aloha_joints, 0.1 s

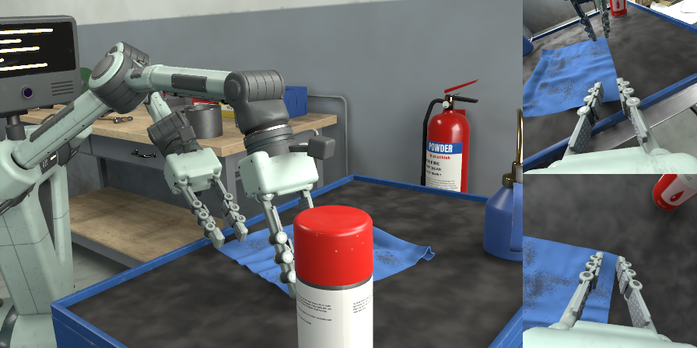R joints 125 4 117 57 42 65 10, 642 -602 27, 20 -36 -91, -87 -50 0, 27. L joints 132 -24 -120 68 -62 14 32, 539 -427 26, 40 -75 -53, -88 -47 0, 27. Torso joints 256. Camera 576 -1196 331, 3 96 -27, 100 -4 -6
[2.297, -0.411, -2.098, 1.194, -1.079, 0.244, 0.562, 0.24, 2.175, 0.068, 2.034, 0.989, 0.732, 1.129, 0.167, 0.23, 0.256]

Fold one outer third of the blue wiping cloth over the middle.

[2.292, -0.412, -2.099, 1.196, -1.097, 0.242, 0.577, 0.24, 2.172, 0.068, 2.035, 0.992, 0.733, 1.125, 0.165, 0.23, 0.256]
